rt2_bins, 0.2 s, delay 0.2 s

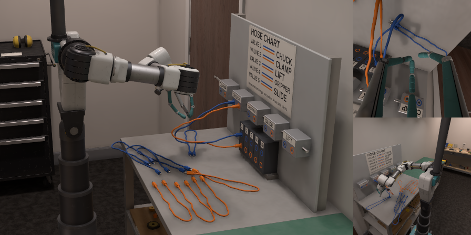R 531 114 145, 43 -11 -89, 26 97 1, 14, tips 0 -6 199, 23 13 200, -6 3 200. Base. Camera -233 -2191 1025, 28 90 -34, 96 -29 1

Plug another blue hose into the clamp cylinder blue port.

0 127 124 116 135 131 80 236 128 128 128 128 128 128 128 128 128 128 128 128
